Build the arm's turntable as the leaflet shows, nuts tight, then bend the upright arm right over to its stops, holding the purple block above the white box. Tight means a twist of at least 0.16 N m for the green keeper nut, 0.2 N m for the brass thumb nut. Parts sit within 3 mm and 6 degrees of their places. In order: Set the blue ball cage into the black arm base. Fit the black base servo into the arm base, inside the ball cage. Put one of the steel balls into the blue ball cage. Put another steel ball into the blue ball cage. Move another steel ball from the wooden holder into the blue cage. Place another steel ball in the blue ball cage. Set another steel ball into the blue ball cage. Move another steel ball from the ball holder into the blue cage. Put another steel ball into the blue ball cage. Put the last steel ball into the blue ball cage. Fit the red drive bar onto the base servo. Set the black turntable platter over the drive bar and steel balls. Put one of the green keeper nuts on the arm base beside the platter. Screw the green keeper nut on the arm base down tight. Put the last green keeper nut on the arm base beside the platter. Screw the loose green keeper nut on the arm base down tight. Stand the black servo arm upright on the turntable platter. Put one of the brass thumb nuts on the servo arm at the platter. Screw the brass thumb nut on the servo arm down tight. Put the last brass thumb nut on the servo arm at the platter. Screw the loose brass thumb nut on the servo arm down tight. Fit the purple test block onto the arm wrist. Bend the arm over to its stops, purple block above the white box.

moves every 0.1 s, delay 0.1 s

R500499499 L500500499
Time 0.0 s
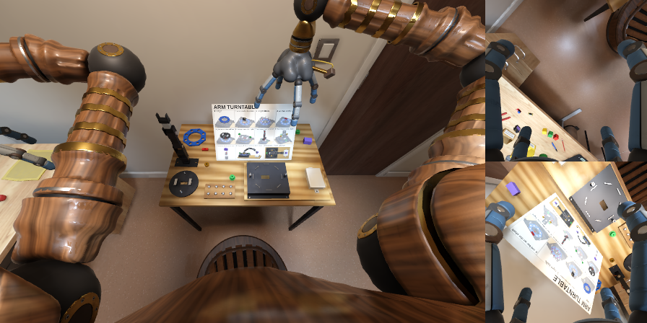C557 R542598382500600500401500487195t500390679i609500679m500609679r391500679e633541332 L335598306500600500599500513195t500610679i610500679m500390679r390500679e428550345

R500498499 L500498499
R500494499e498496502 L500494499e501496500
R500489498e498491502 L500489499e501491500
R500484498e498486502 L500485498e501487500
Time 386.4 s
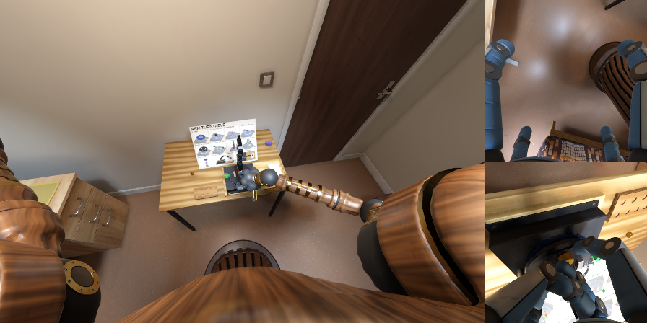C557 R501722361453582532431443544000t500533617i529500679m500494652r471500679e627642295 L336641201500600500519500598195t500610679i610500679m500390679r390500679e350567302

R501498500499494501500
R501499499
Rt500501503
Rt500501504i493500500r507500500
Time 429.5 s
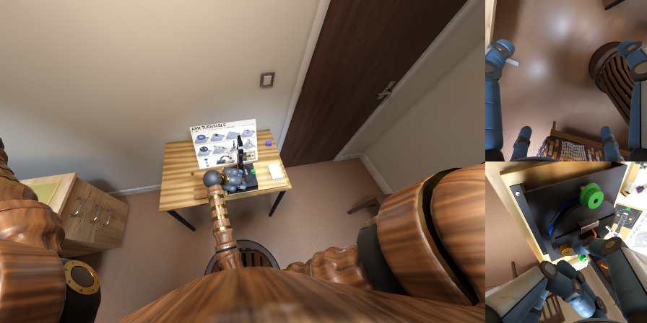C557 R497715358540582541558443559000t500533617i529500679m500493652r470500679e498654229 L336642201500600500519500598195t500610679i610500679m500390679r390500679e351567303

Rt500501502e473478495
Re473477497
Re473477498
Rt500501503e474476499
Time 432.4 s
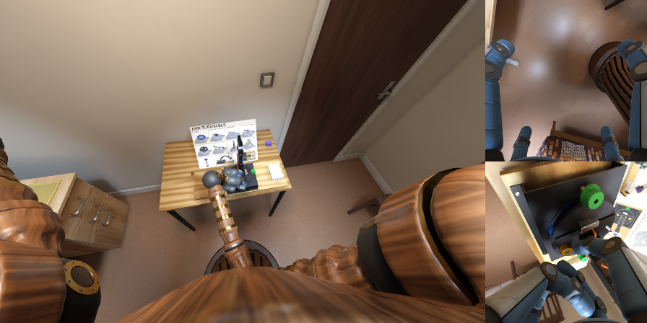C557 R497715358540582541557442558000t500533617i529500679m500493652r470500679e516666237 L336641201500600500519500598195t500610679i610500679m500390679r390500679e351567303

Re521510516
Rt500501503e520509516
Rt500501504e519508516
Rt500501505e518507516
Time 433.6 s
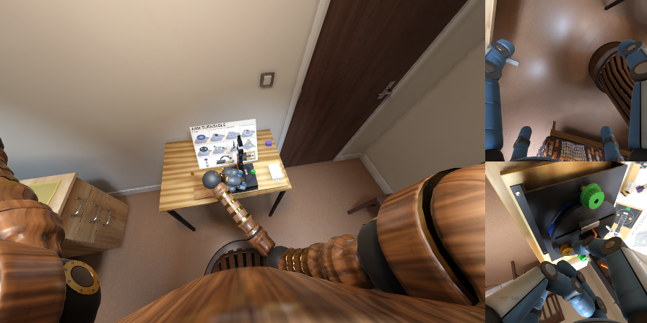C557 R496715357540582541557443559000t500533617i529500679m500493651r470500679e542674254 L336641201500600500519500598195t500610679i610500679m500390679r390500679e351567302

R503494474496496506500t500501505
R505494473496496507500
R505493474496495509500e553499528
R508493480495493511500t500501505
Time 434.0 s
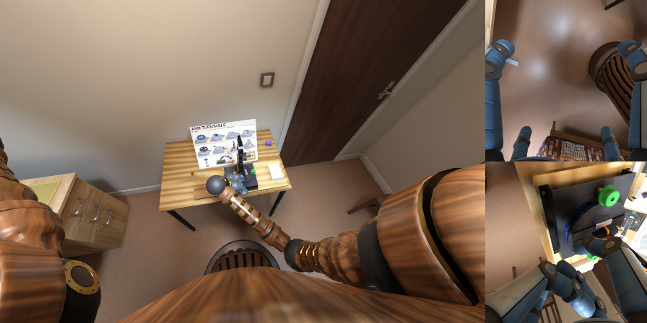C557 R497713348531586540558450564000t500533617i529500679m500493652r470500679e558675260 L336641201500600500519500598195t500610679i610500679m500390679r390500679e351567303

R513493488493490512500t500501502
R518493500492487514500
R522494511493485516500
R522495519494484518500t500501503
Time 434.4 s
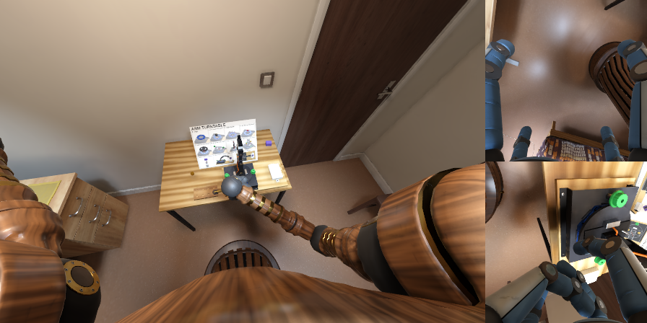C557 R502710343506593535554467578000t500533617i529500679m500493652r470500679e591669273 L336641201500600500519500598195t500610679i610500679m500390679r390500679e351567302

R520496524495484518500t500501504
R512498527496486519500t500501505e532487496
R503501528497488518500
R498503524498492515500
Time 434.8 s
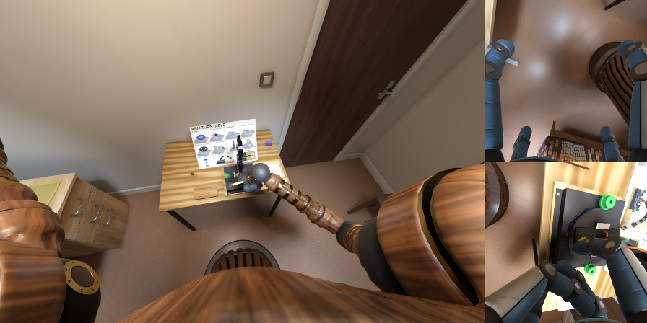C557 R507710351479594528543483589000t500533616i529500679m500493652r470500679e605664272 L336641201500600500519500598195t500610679i610500679m500390679r390500679e350567302

R496504517499495511500t500501505
R498502510501498507500t500501502
hold
hold
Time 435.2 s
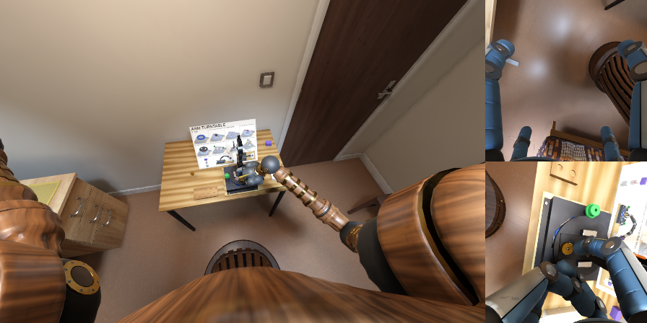C557 R505712359462589524537491592000t500533617i529500679m500493652r470500679e608663272 L336641201500600500519500598195t500610679i610500679m500390679r390500679e351567302

Rt500501503
Rt500492523i531500508m500513517r469500508
Rt500454556i609500485m500534528r391500485
Rt500448557m500531523
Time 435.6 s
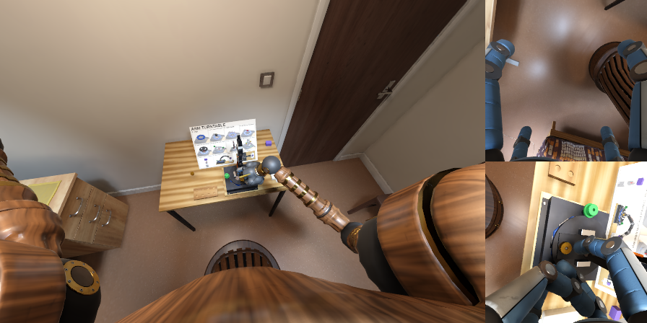C557 R505711359462589524537491592000t500533618i536500681m500496656r464500682e608663272 L336641201500600500519500598195t500610679i610500679m500390679r390500679e351567302

Rt500456540
Rt500476513i523500486r476500485
Ri514500489r489500491
Rr491500493
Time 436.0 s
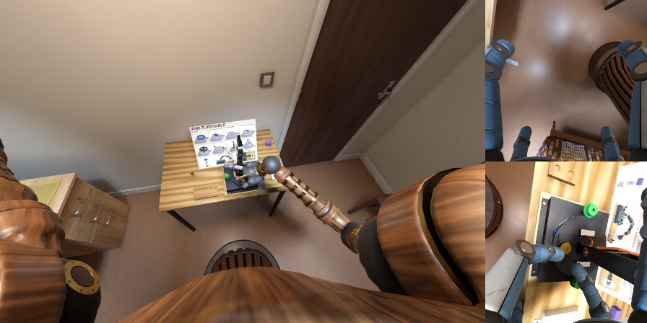C557 R505711359462589524537491592029t500478677i638500664m500526679r361500664e608663272 L336641201500600500519500598195t500610679i610500679m500390679r390500679e351567302

Rt500498501
Rt500499501
hold
hold
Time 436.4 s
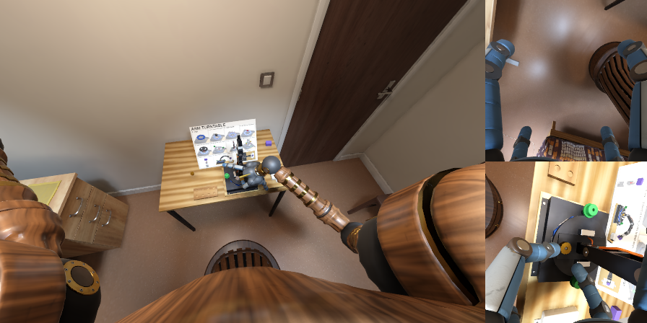C557 R505711359462589524537491592033t500474679i646500657m500526679r355500659e608663272 L336641201500600500519500598195t500610679i610500679m500390679r390500679e351567302

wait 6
R498506501
R495513503
R494517504
R494518504500499500500
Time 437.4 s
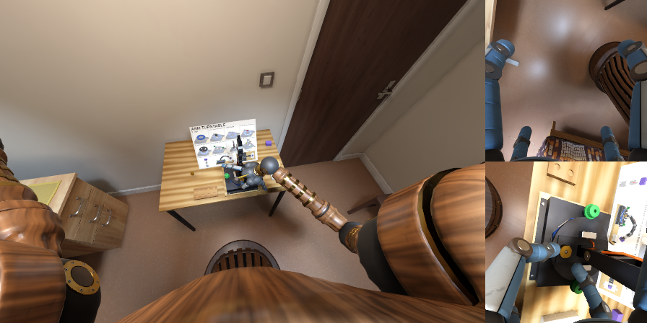C557 R503715360462589524537491592033t500474679i646500657m500526679r355500659e606664272 L336641201500600500519500598195t500610679i610500679m500390679r390500679e351567302

R495515503
R496511501500500500500
R499505500
hold
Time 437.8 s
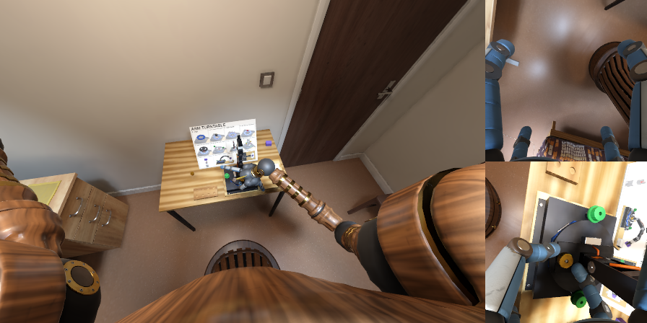C557 R501721362462589523536492593033t500474679i646500657m500526679r355500659e603665273 L336641201500600500519500598195t500610679i610500679m500390679r390500679e351567302

hold
hold
Rt500504500m500497500
Rt500506500m500495500
Rt500506500m500495500
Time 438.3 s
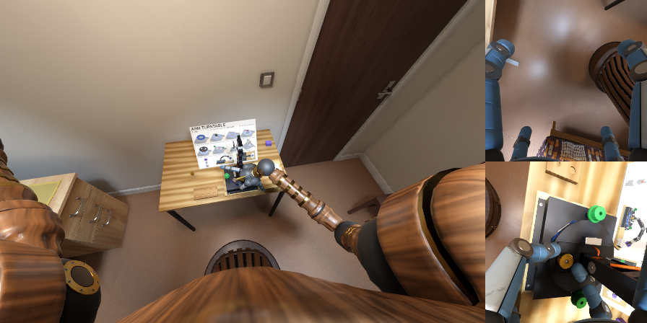C557 R501721362462589523536491593030t500476679i646500657m500525679r355500659e603665273 L336641201500600500519500598195t500610679i610500679m500390679r390500679e351567302

Rt500506500m500495500
Rt500506500m500495500
R501500499t500504498i499500501m500494497
Rt500512492i494500505m500482489r502500502
